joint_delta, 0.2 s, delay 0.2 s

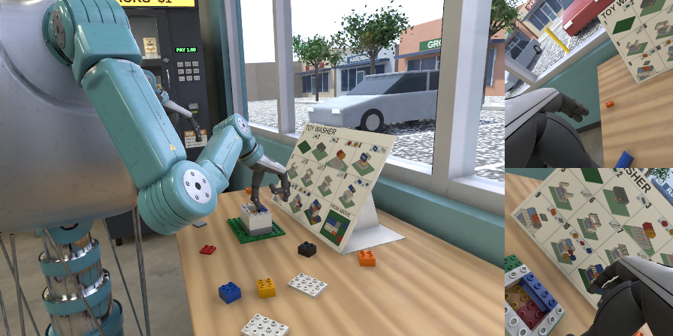R joints 9 31 -23 122 2 -84 48, 432 -255 101, 0 -1 -100, 96 -28 0, 43, tips 15 6 122, 15 86 122, 6 43 74. L joints 18 -6 -27 137 -18 -115 15, 396 104 242, 0 0 -100, -100 0 0, 96, tips 15 12 123, 21 -106 124, 4 -106 125. Torso joints 318. Base. Camera -122 -809 385, 64 73 -24, 74 -67 -7

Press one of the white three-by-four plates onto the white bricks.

R336675654508679697422494t500506493i500495492m500501500 L500500499500499500500500 B500500500
